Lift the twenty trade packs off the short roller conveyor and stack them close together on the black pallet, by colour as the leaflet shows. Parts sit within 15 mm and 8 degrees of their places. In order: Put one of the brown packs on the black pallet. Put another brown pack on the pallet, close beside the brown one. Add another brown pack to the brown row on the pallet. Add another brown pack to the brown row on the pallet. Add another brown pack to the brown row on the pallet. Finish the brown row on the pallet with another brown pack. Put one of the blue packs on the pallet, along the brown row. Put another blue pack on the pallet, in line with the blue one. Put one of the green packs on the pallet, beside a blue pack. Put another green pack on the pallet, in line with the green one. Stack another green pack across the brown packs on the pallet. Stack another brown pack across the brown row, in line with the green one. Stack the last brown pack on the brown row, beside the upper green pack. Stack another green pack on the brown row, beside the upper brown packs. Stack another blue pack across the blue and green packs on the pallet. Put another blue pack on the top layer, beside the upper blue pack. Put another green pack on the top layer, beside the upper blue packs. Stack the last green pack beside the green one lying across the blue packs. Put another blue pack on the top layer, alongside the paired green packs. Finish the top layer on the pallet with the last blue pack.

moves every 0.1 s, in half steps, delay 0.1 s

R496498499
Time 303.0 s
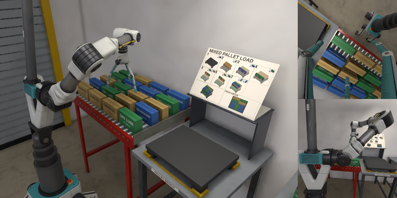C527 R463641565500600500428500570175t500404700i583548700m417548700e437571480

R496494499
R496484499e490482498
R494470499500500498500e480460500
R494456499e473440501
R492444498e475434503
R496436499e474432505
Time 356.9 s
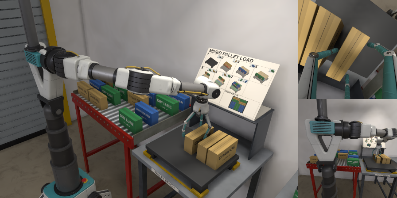C527 R567690515501600501436499576131t500458703i575543700m424543700e489594474

R496496501498500500500
R494490501491500494500
R493482505482500486500
R491478504474500478500
R491478506468500475500
R492486507467500473500
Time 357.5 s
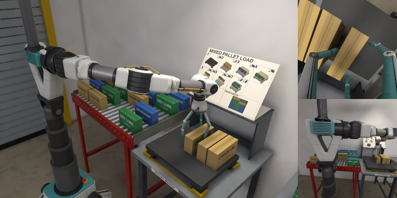C527 R567688515509599490436513576132t500458703i576544700m424543700e488592473

R492494507467500473500
R492498507465500472500
R493500505465500472500
R498500502468500475500
R503498495474500478500
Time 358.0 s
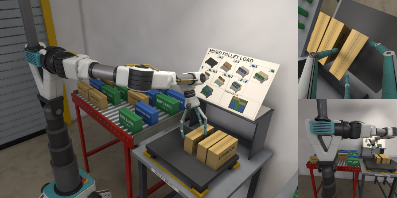C527 R567687514529589466442545568132t500458703i576544700m424543700e490591477

R510498484482500486500
R516498475
R521498470i500499500
R520498472i500498500
R512498480i499497500e502496502
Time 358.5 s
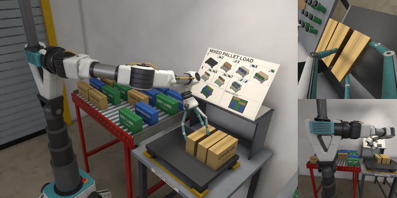C527 R571687510536583457446556563133t500458703i576545699m424544700e490591478

Rm501498500
R493494505i499497501
R487492514i499498501m501497500
R487490514
Ri501503500m500501500
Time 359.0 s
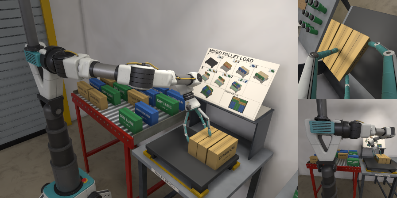C527 R572686509536583457446556563130t500458703i575541700m425542699e490590478

hold
hold
hold
R493482505t500485496i499499499m503499500
R487464512i494496499m508496500
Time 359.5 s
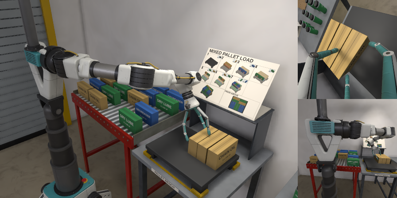C527 R571685510536583457446556563133t500455703i576544700m425543699e490590478

R479444522504498503500i491495500m511494500
R469436532507498508500i489494500m510494500
R460442547514496513500i489494500m510494500
R450458561520492521500i490494500m511494500
R444476570525490526500i490494500m511494500
